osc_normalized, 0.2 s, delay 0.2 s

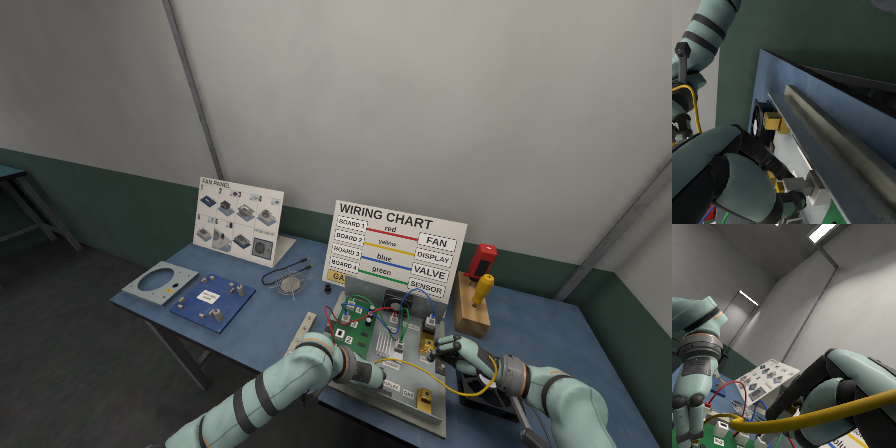R 352 -183 162, 24 72 -65, 52 47 71, 0, tips -4 38 99, 16 35 101, 5 38 53. L 364 -74 56, 50 -22 -84, 31 95 -6, 1, tips 12 -30 104, 14 -48 105, 5 -38 53. Base. Camera 120 2 643, 83 3 -56, 3 -100 0

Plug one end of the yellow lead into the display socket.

[0.000, 0.000, 0.000, 0.000, 0.000, 0.000, 1.00, 0.000, 0.000, 0.000, 0.000, 0.000, 0.000, 0.000, 0.000, 0.000, -0.002, -0.001, -0.020, 0.000, 0.000, 0.000, 1.00, 0.006, -0.025, -0.006, 0.002, 0.024, -0.010, 0.000, 0.000, 0.000, 0.000, 0.000, 0.000]
